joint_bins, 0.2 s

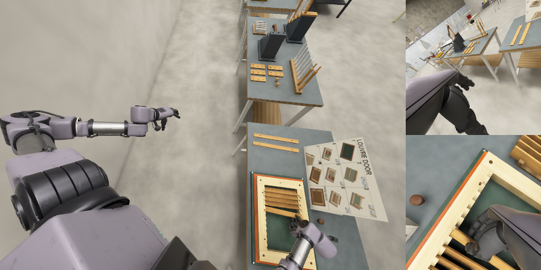R joints 10 20 62 25 -64 138, 469 -446 44, 65 33 -68, -57 -38 -73, 14, tips 15 32 124, 22 61 125, 5 61 125, -11 40 66, -27 38 59. L joints -44 71 122 14 -35 59, 361 437 260, 0 0 -100, -100 0 0, 96, tips 15 12 123, 26 -105 124, 5 -106 125, -16 -106 122, -40 -102 103. Torso joints 743. Base. Camera 204 40 954, 30 27 -92, 67 -74 0

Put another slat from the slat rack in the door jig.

129 127 126 127 129 128 36 128 128 128 128 128 128 128 128 128 128 128 128 128 128 128 128 127 128 129 128 127 255 128 128 128 128 128 128 128 128 128 128 128 128 128 128 128 128 128 128 128
